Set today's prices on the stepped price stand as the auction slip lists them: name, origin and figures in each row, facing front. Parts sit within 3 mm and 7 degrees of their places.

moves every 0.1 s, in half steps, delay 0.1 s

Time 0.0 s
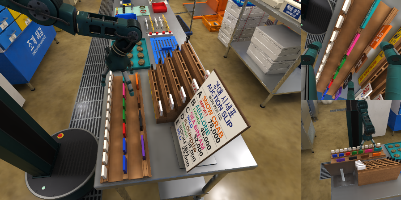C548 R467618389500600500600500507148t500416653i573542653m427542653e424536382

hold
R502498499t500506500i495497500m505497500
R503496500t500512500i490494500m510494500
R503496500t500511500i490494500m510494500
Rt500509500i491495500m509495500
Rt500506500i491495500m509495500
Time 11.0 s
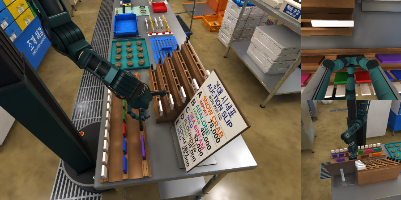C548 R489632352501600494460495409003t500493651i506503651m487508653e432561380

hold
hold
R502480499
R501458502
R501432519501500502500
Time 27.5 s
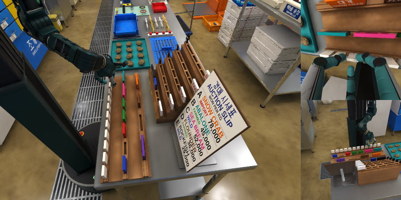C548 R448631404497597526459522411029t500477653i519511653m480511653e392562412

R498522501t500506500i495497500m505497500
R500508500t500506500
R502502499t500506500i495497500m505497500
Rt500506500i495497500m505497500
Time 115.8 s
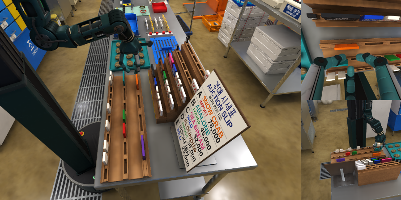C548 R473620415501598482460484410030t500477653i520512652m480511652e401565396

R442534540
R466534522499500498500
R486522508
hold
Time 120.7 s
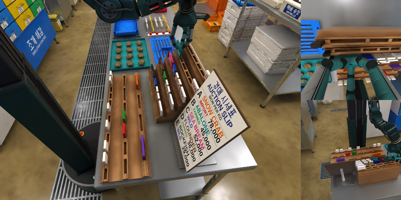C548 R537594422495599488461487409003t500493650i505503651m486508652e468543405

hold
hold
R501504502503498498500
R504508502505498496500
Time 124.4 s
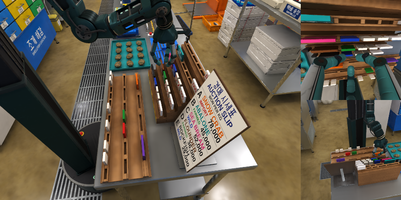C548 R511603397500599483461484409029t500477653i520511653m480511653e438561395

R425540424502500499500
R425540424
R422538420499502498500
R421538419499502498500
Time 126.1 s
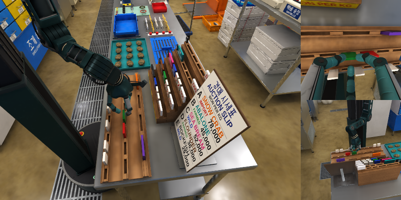C548 R471628357502599484460486409029t500477653i520511653m480511653e414565394

R499536498
R500532497t500503500i497498500m503498500
R500520497t500505500i495497500m505497500
R499508498t500505500
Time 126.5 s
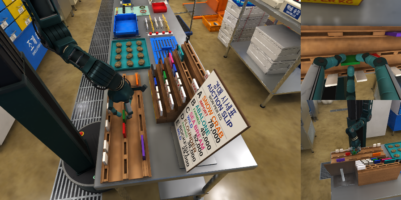C548 R471635356502599484460486409026t500479653i519511653m481511653e415565393

R500502500t500505500i495497500m505497500
Rt500505500i495497500m505497500
Rt500505500i495497500m505497500
Rt500505500i495497500m501499500
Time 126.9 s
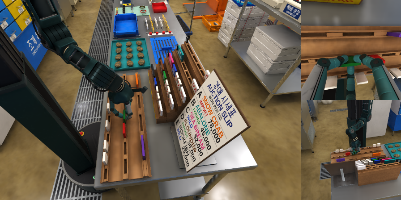C548 R471635356502599484460486410014t500485653i513508653m487508653e415565393

Rt500500499i494497499
Rt500499500i494496499
Ri494496499
Rt500505498i494496496m508495496
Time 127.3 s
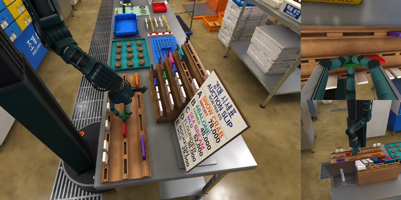C548 R471635356502599484460486409011t500486652i509505654m486508654e415565393

Rt500513494i485492490m518490490
R500498500t500519490i478487482m526485483
R499488498t500516491i478487482m526485482
R499478498m526485482
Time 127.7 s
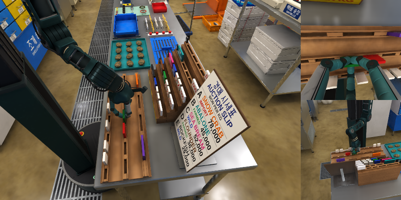C548 R471635356502599484460486409003t500493650i506503651m487508653e415565394

Ri479488484
R500494500
hold
hold
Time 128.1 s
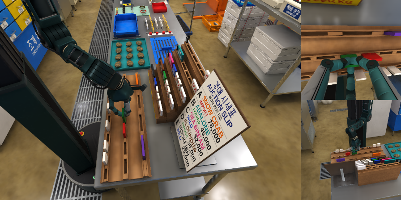C548 R471632356502599484460486409003t500493650i506503651m487508653e415565394

R503480500
R507456502
R514430512503500500500
R525414524504500502500
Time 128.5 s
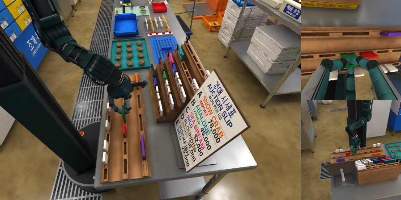C548 R472624357502599485460487409003t500493650i506503651m487508653e415565394

R546420536504500502500
R564436547505500504500
R573452556505500504500
R578460560507500502500
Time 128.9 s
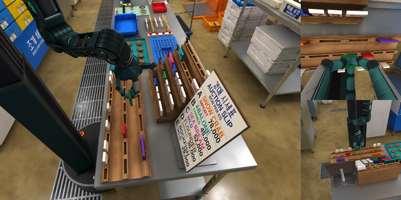C548 R484610366499599488460488409003t500493650i506503651m487508653e422564391

R583462563507500502500
R587462565507500502500
R585466566507500502500
R584468568508500501500
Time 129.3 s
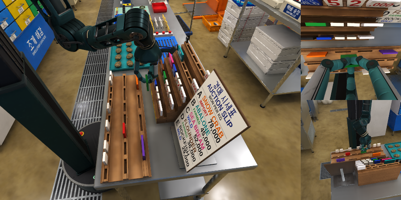C548 R502602380497600492460491409003t500493650i506503651m487508653e436561389

R584468568508500501500
R582466569507500502500
R580466566506500501500
R580468563506500501500
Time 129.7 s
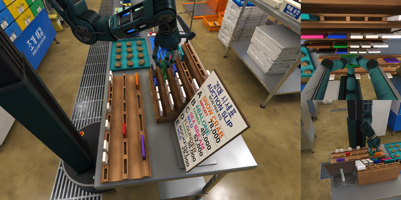C548 R519595394495600496460495408003t500493650i506503651m487508653e452554391

R585480549
R589494537503498500500
R573508521
R550512508502500499500
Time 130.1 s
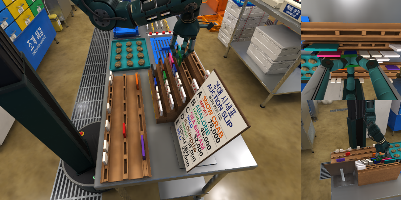C548 R536593403493600498461496408003t500493650i506503651m487508653e468543393

R524510500
R508502497
hold
hold
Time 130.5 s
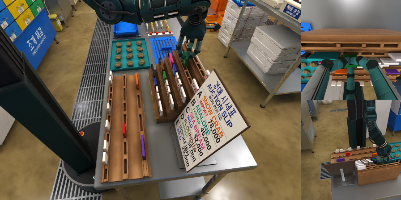C548 R539595403494600499461496408003t500493650i506503651m487508653e470541393

R502504496502500499500
R504506492503498498500
R501512492
R497516492
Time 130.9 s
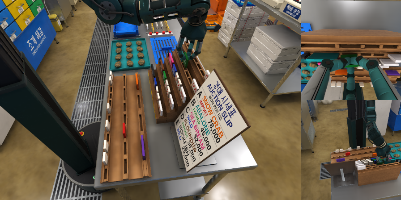C548 R540596402495600500462498408003t500493650i506503651m487508653e470541392

R497512492
R500506490
R500506497492500499500
R500510503484500499500
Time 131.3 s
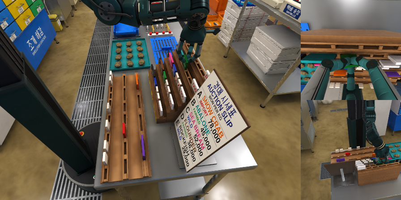C548 R540598400495600498462497408003t500493650i506503651m487508653e470541392

R500514510479500498500
R498516511479500498500
R498512507486500498500
hold
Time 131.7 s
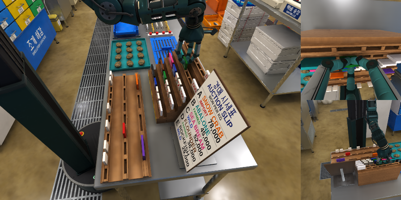C548 R539600402496599485461485409003t500493650i506503651m487508653e469542396

R499502498
hold
Ri480488484
Rt500507496i487492490m520489488
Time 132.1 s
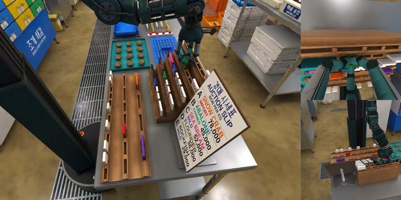C548 R539600402497599485461485409003t500493650i506503651m487508653e469543396

Rt500496500i500500497m507496495
Rt500489502i510506501m498501499
Rt500488503i511506502m497502499
Rt500489503i512507503
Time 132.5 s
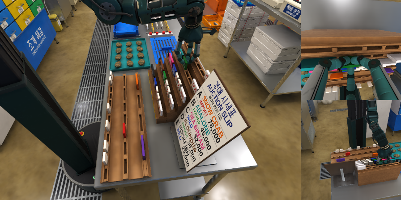C548 R539601402497599485461485409015t500484651i512507651m485509652e468543396

R500496500t500495502i507504502
R500480503t500498501i502501501
R500462503i499499500
R492450499t500501500
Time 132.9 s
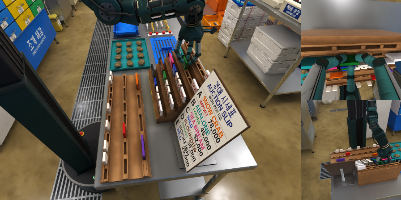C548 R539597402497599485461485409024t500480653i518510653m483510652e468543396

R477454492t500498499i501501499m497501500
R451482481
R427512471i503501500
R410532464500502500500
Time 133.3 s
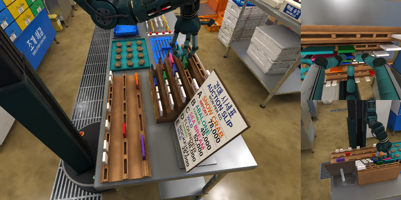C548 R530593399497599485461485409027t500478652i519511652m481511652e461549395

R404540463499502498500
R399544463
R399542463499500498500
R400542461
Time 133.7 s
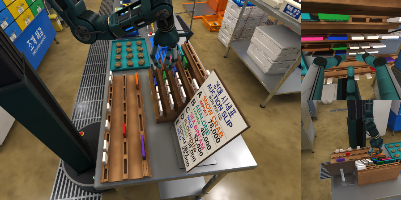C548 R509601391499599485460486409028t500478652i519511652m481511652e441560393

R401540463
R400538461500500500500
R397538461499500498500
R397538461
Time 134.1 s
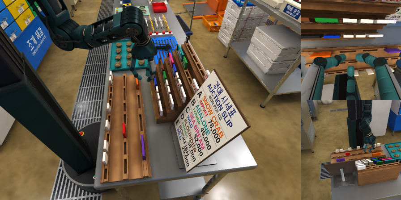C548 R488609383500599485460486409028t500478652i520511652m481511652e420565395

R399538463499500498500
R397538461
R395538461
R400542461498502501500
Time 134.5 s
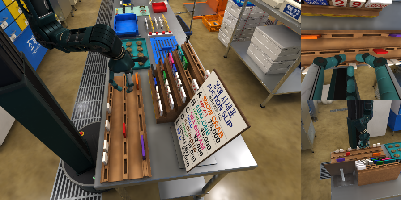C548 R467617375502599485460487409028t500478652i520511652m481511652e403565402

R411544466497502500500
R434546477
R459542485498500501500
R484526492
